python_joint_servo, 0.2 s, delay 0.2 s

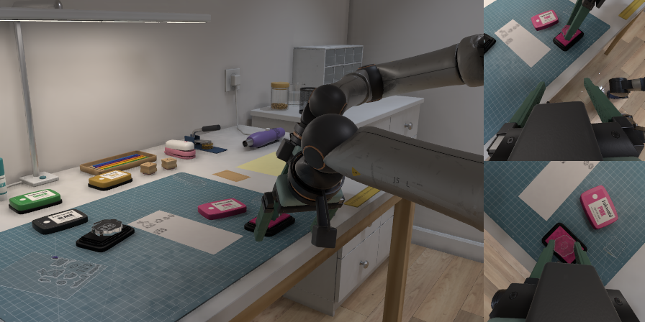R joints 64 53 -75 112 51 -78 65, 495 -236 788, 42 -3 -90, -10 -99 -1, 39. L joints 70 20 -74 79 91 -60 -35, 506 -53 826, 5 -64 -77, -100 -8 0, 80. Torso joints 254. Camera 660 584 1129, -12 -95 -28, -99 13 0
right.servo_j([1.118, 0.926, -1.313, 1.948, 0.892, -1.359, 1.133])
right.gripper.move(0.039)
left.servo_j([1.213, 0.352, -1.293, 1.376, 1.595, -1.053, -0.613])
left.gripper.move(0.080)
torso.move(0.254)

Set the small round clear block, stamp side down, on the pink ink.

right.servo_j([1.104, 0.923, -1.319, 1.940, 0.877, -1.344, 1.134])
right.gripper.move(0.030)
left.servo_j([1.213, 0.351, -1.293, 1.375, 1.596, -1.054, -0.614])
